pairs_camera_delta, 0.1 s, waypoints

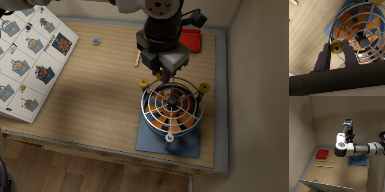R 43 -55 456, 7 45 89, 68 64 -37, 26. Base. Camera 605, -6 -44 -90

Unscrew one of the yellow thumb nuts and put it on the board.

position x=-1 y=-47 z=+79 rotation rx=+2.0 ry=+11.4 rz=+22.6 grip=-26 | base forward=+1 left=-1 turn_left=+0.0
